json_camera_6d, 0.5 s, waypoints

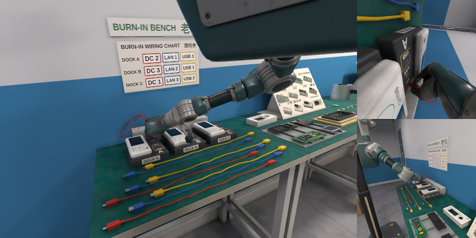R -124 73 749, -36 34 87, -87 22 -44, 0, tips 15 36 124, 16 57 125, 7 45 62, -10 43 56, -22 42 51. Base. Camera 345, -7 -95 -31
{"arm": {"position": [-0.124, 0.073, 0.749], "rotation": [0.338, 0.916, -0.218, -0.871, 0.216, -0.442], "gripper": 0.000, "thumb": [0.015, 0.036, 0.124], "index": [0.016, 0.057, 0.125], "middle": [0.007, 0.045, 0.062], "ring": [-0.010, 0.043, 0.056], "little": [-0.022, 0.042, 0.051]}, "base": [0.000, 0.000, 0.000]}

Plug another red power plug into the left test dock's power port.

{"arm": {"position": [-0.114, 0.085, 0.757], "rotation": [0.316, 0.920, -0.232, -0.876, 0.189, -0.444], "gripper": 0.000, "thumb": [0.022, 0.067, 0.110], "index": [0.023, 0.026, 0.109], "middle": [0.006, 0.045, 0.063], "ring": [-0.010, 0.043, 0.056], "little": [-0.021, 0.042, 0.051]}, "base": [0.000, 0.000, 0.001]}
